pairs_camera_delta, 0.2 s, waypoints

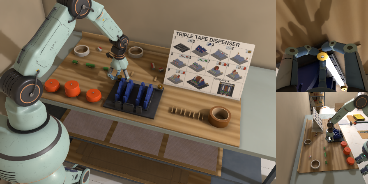R -103 -74 1513, -4 73 69, 96 -17 23, 25, tips 0 -18 131, 22 -5 131, -16 12 131. Base. Camera 1035, 3 -72 -69

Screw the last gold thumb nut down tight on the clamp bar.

position x=+0 y=+0 z=+0 rotation rx=+0.1 ry=-0.3 rz=-0.2 grip=+6 thumb thumb_x=+0 thumb_y=-4 thumb_z=+0 index index_x=+4 index_y=+5 index_z=+0 middle middle_x=-4 middle_y=+2 middle_z=+0 | base forward=+0 left=+0 turn_left=+0.0
